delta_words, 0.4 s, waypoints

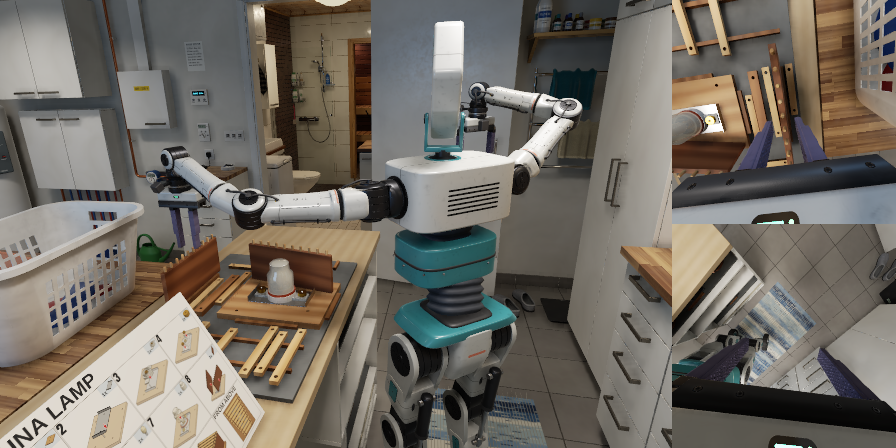R 511 328 1602, 0 100 0, 91 0 42, 128. L -458 463 1197, 0 100 0, -97 0 24, 41. Base. Camera 647, -1 33 94, 100 3 0

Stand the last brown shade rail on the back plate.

R right 0 L near 1 close 3 B500500500
